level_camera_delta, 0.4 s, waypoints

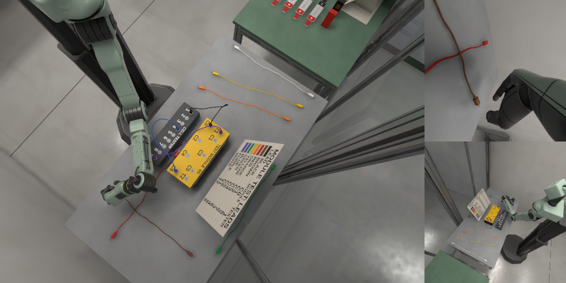R -458 1216 53, -57 71 40, -59 -2 -81, 16, tips 19 31 148, 21 80 150, 8 53 90, -13 48 79. Base. Camera 1289, 0 98 22, 100 0 0

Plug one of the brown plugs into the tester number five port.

R491543493506502513501t500500500i500500500m500500499r500500500 B500500500
